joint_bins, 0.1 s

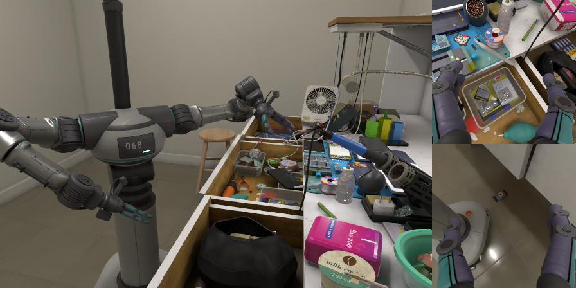R joints 122 41 34 118 1 -27 -22, 283 -57 714, -8 78 -62, 98 18 10, 83, tips 0 -50 96, 8 49 97, -8 49 97. L joints 137 89 75 121 72 74 -44, 355 347 898, 81 11 -57, 19 -98 8, 79, tips 0 46 96, 8 -45 97, -8 -45 97. Torso joints 94. Camera 978 -223 1137, -82 47 -32, 50 87 0

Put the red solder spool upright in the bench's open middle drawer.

128 128 128 128 128 128 128 255 128 128 128 128 128 128 128 128 128 121 112 121 110 126 125 135 221 128 127 128 128 130 128 128 130 128 128
